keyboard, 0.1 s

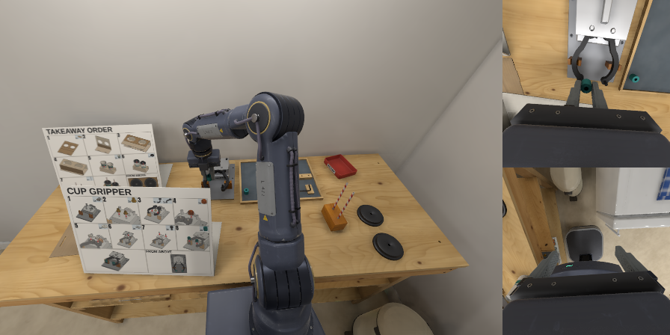R 406 431 -90, 0 100 0, 11 0 -99, 110. L -169 563 515, 0 100 1, 100 0 8, 20. Base. Head 84 45. Camera 685, 0 71 71, 100 0 0

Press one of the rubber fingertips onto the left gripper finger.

L> a2 f1 x19
